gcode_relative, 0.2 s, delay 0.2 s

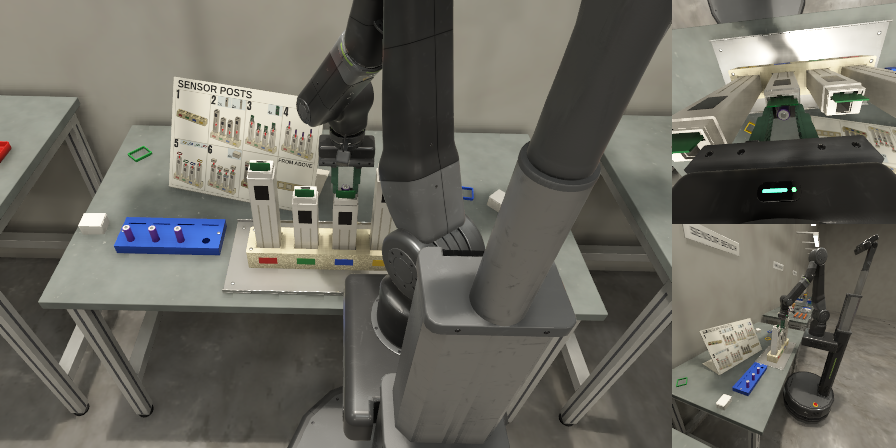R 355 131 232, 0 -1 -100, 0 100 -1, 32. Base. Camera -431 152 926, 70 0 -72, 2 -100 2

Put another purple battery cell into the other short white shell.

G91 G1 X4.9 Y5.6 Z17.7 A0.0 B0.0 C0.0 S37.7
